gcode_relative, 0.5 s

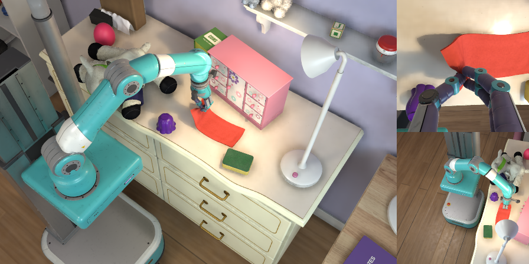R 218 467 883, 4 3 -100, 100 7 4, 0, tips 0 -3 122, 10 6 123, -10 6 122. Camera 758 -256 2062, -34 44 -83, 80 60 -1

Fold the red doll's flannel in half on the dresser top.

G91 G1 X86.7 Y4.5 Z-16.3 A4.0 B-0.2 C0.0 S0.0
